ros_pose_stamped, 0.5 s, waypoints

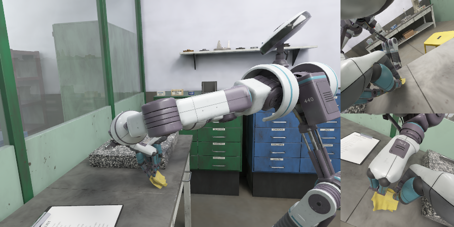R 440 527 914, -28 4 -96, 70 69 -18, 0, tips 22 48 153, 26 69 155, 9 56 78. L 394 574 911, -17 -10 -98, 71 68 -19, 0, tips 22 -47 153, 25 -67 154, 9 -56 79. Camera -533 1104 1401, 80 -56 -19, -58 -81 -4
right_pose: {position: {x: 0.4401, y: 0.5270, z: 0.9140}, orientation: {x: -0.394, y: -0.908, z: 0.039, w: 0.136}}
right_gripper: {position: 0.0000}
right_thumb: {thumb_x: 0.0220, thumb_y: 0.0484, thumb_z: 0.1534}
right_index: {index_x: 0.0257, index_y: 0.0687, index_z: 0.1553}
right_middle: {middle_x: 0.0090, middle_y: 0.0561, middle_z: 0.0783}
left_pose: {position: {x: 0.3939, y: 0.5741, z: 0.9111}, orientation: {x: -0.391, y: -0.915, z: 0.080, w: 0.061}}
left_gripper: {position: 0.0000}
left_thumb: {thumb_x: 0.0218, thumb_y: -0.0471, thumb_z: 0.1526}
left_index: {index_x: 0.0252, index_y: -0.0672, index_z: 0.1544}
left_middle: {middle_x: 0.0090, middle_y: -0.0561, middle_z: 0.0785}

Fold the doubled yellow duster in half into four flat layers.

right_pose: {position: {x: 0.4070, y: 0.4892, z: 0.9590}, orientation: {x: -0.391, y: -0.914, z: -0.011, w: 0.111}}
right_gripper: {position: 0.0006}
right_thumb: {thumb_x: 0.0230, thumb_y: 0.0622, thumb_z: 0.1488}
right_index: {index_x: 0.0273, index_y: 0.0556, index_z: 0.1506}
right_middle: {middle_x: 0.0090, middle_y: 0.0561, middle_z: 0.0782}
left_pose: {position: {x: 0.3608, y: 0.5363, z: 0.9611}, orientation: {x: -0.390, y: -0.920, z: 0.020, w: 0.032}}
left_gripper: {position: 0.0005}
left_thumb: {thumb_x: 0.0229, thumb_y: -0.0573, thumb_z: 0.1495}
left_index: {index_x: 0.0266, index_y: -0.0580, index_z: 0.1513}
left_middle: {middle_x: 0.0089, middle_y: -0.0543, middle_z: 0.0795}
